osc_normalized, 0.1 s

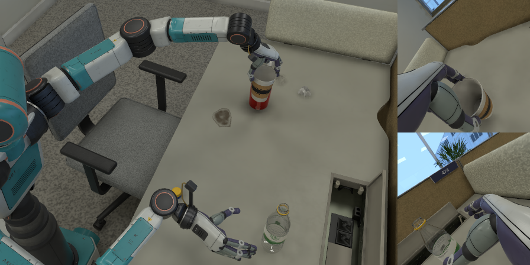R 741 33 161, 76 55 -34, 59 -81 0, 93, tips 15 -10 122, 21 103 119, 4 105 123, -13 105 119, -28 102 98. L 669 579 224, -1 -1 -100, -79 -62 1, 75, tips 16 -3 122, 24 -93 122, 7 -93 123, -8 -29 66, -17 -31 57. Camera 772 -474 1106, -20 63 -75, 95 31 1

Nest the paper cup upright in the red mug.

[0.000, 0.000, 0.000, 0.000, 0.000, 0.000, -1.00, 0.000, 0.000, 0.000, 0.000, 0.000, 0.000, 0.000, 0.000, 0.000, 0.000, 0.000, 0.000, 0.000, 0.000, 0.000, -0.017, 0.115, 0.017, 0.003, -0.009, 0.030, -0.30, 0.000, 0.000, 0.000, 0.000, 0.000, 0.000, 0.000, 0.000, 0.000, 0.000, 0.000, 0.000, 0.000, 0.000, 0.000]
